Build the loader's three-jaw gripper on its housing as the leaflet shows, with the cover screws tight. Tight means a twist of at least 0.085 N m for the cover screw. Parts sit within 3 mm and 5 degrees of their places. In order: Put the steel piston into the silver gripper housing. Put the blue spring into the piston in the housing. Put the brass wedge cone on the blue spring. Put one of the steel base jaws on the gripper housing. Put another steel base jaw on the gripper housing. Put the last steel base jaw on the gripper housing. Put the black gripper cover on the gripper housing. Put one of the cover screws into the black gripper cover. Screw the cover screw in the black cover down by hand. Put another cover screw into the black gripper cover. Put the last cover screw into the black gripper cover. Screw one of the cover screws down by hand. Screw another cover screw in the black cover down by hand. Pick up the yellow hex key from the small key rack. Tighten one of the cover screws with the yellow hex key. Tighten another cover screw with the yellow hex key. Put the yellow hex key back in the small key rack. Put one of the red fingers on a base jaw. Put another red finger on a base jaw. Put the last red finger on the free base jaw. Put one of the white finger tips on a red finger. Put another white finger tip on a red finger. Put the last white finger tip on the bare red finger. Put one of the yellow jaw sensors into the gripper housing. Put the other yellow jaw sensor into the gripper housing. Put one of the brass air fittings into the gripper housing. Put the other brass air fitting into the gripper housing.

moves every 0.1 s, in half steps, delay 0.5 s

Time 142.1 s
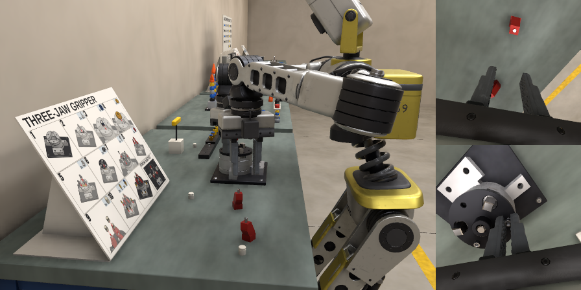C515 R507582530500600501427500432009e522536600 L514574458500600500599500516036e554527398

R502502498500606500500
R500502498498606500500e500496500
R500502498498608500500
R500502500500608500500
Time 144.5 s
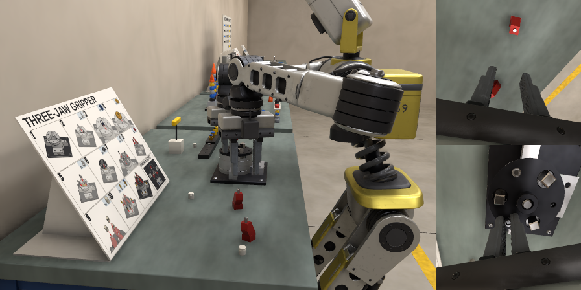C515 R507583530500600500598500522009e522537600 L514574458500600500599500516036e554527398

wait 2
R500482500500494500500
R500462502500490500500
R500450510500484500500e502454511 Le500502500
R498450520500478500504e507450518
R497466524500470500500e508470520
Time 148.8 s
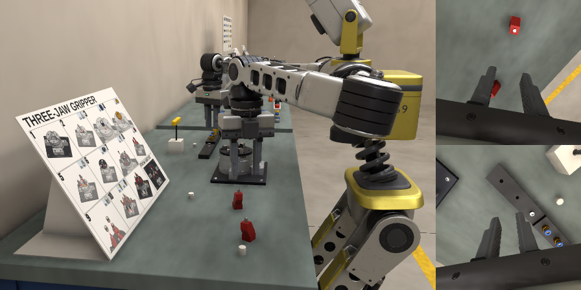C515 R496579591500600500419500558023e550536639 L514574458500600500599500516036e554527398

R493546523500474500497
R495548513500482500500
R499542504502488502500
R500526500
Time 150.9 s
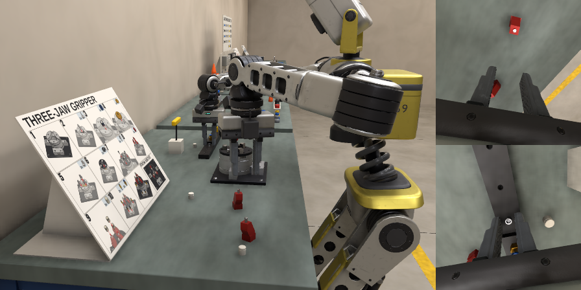C515 R493597603500600500401500515020e554542641 L514574458500600500599500516036e554527398

hold
hold
hold
R500480500
R500460500500498500500
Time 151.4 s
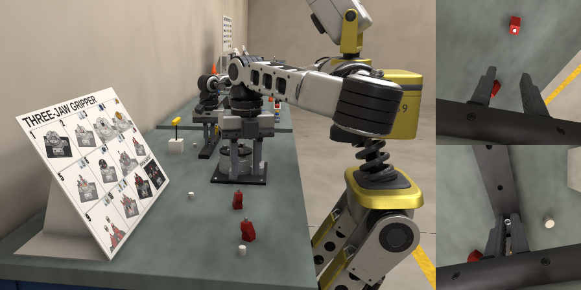C515 R493597603500600500401500515009e554542641 L514574458500600500599500516036e554527398

R501446496500492500500
R502442492500484500500
R503442486500472500500
R504448482500466500500
R506452479500462500500
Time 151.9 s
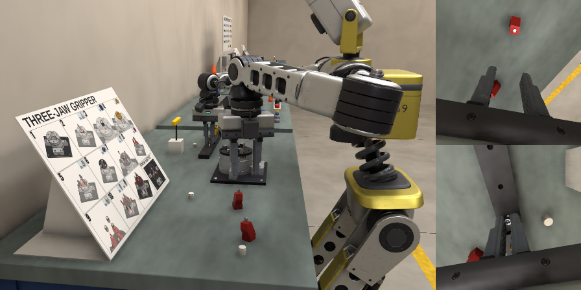C515 R493593603500600500401500515009e554540641 L514574458500600500599500516036e554527398

R509456475500462498500
R510466471500462500500
R510478469500462500500
R510488471500462500500
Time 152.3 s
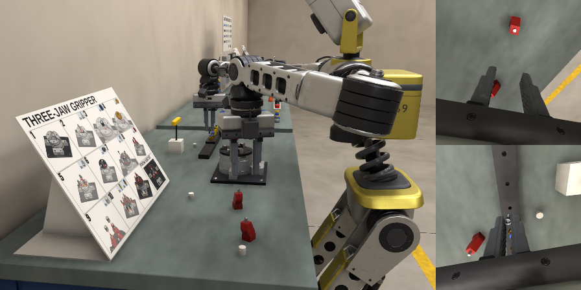C515 R494580600500600500400500496009e553536641 L514574458500600500599500516036e554527398

R511494474500464500500
R511498474500464500500e493492496
R512500470500462498500
R513500468500462498500
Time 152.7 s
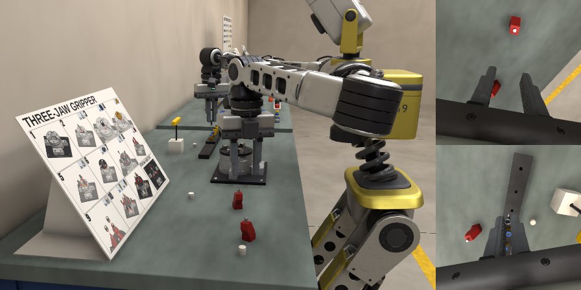C515 R496573594500600500405500468009e550534639 L514574458500600500599500516036e554527398

R513500468500462500500
R512500470498464500500
R513502468498464500500
R513502468500462500500
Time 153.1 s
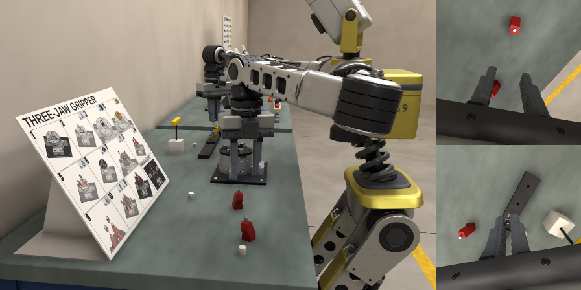C515 R498572588500600500418500442009e548532638 L514574458500600500599500516036e554527398

R514500470500462500500
R516500471500462500500
R517500469500462500500
R515500468500464500500
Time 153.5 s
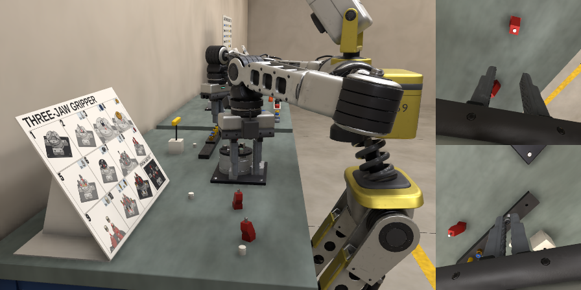C515 R501572581500600500437500422009e546533636 L514574458500600500599500516036e554527398

R515498468500464500500
R515500468500462500500
R513500468500462500500
R513500468500462500500e487480485 Le500502500
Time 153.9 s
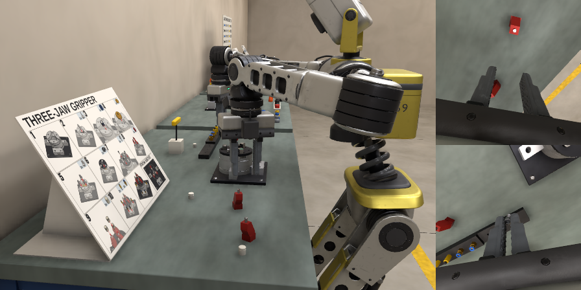C515 R504572576500600500459500409009e544533634 L514574458500600500599500516036e554527398

R513500468500464500500e488472487
R513500468500464500500
R515500468498462500500
R515500468498462500500
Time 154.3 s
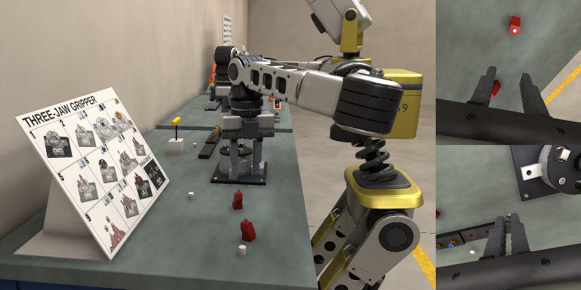C515 R507572568500600500490500401009e540533630 L514574458500600500599500516036e554527398

R515500468500462500500
R515500468500462500500
R512500470500464500500
R512500470500464500500
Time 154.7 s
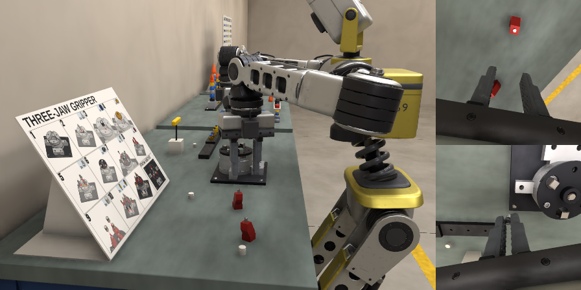C515 R510572561500600500515500401009e537530627 L514574458500600500599500516036e554526398

R514500470500462500500
R515500468500462500500
R513500468500464500500
R512500470500462500500
